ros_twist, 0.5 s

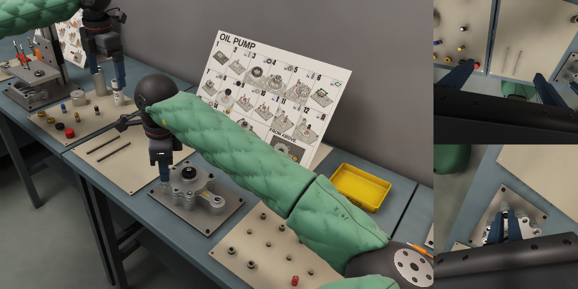R 628 75 851, 0 -1 -100, 69 73 0, 9. L 698 361 983, -1 0 -100, 0 -100 0, 110. Base. Camera 251 -380 1388, 62 50 -61, 64 -77 3

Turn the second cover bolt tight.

right_twist: {linear: {x: 0.000, y: -0.002, z: 0.000}, angular: {x: 0.00, y: 0.01, z: -0.14}}
right_gripper: {position: 0.006}
left_twist: {linear: {x: 0.000, y: 0.000, z: 0.000}, angular: {x: 0.00, y: 0.00, z: 0.00}}
left_gripper: {position: 0.110}
cmd_vel: {linear: {x: 0.000, y: 0.000}, angular: {z: 0.000}}
